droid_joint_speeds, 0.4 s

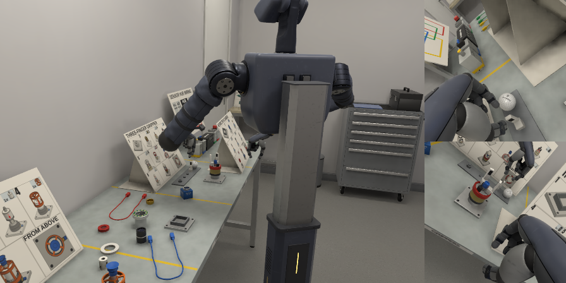R joints 65 44 -103 112 -137 36 -151, 432 -66 125, 1 0 -100, 53 85 0, 16, tips 15 25 124, 15 69 126, 7 43 74, -10 40 66, -21 39 60. L joints 25 32 -27 84 46 -59 -13, 587 233 103, 0 0 -100, -86 50 0, 12, tips 15 -28 124, 15 -66 125, 6 -43 74, -10 -40 66, -22 -39 59. Torso joints 890. Base. Camera -1066 547 632, 93 -24 -26, -24 -97 2

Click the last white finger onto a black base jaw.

[0.00, 0.00, 0.00, 0.00, 0.01, 0.00, 0.00, 0.83, 0.000, 0.000, 0.000, 0.000, 0.000, 0.000, 0.000, 0.000, 0.000, 0.000, 0.000, 0.000, 0.000, 0.000, 0.000, 0.00, -0.02, -0.01, -0.05, 0.00, 0.04, -0.03, 0.87, 0.000, 0.000, 0.000, 0.000, -0.002, 0.000, 0.000, 0.000, 0.000, 0.000, 0.000, 0.000, 0.000, 0.000, 0.000, 0.000, 0.000, 0.000, 0.000]
